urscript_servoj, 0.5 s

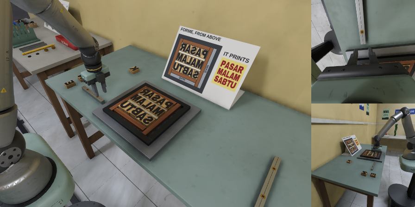R joints -17 22 9 119 -5 40 -60, 434 177 78, 0 0 -100, 100 -2 0, 32. Torso joints 485. Base. Camera 112 -468 587, 56 51 -66, 67 -74 -1
servoj([-0.2914, 0.3776, 0.1532, 2.0787, -0.0892, 0.6924, -1.0488])
rq_move(181)
set_torso([0.485])
set_base([0.000, 0.000, 0.0000])

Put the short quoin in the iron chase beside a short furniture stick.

servoj([-0.4517, 0.4980, 0.1704, 1.9382, -0.1209, 0.7139, -0.8591])
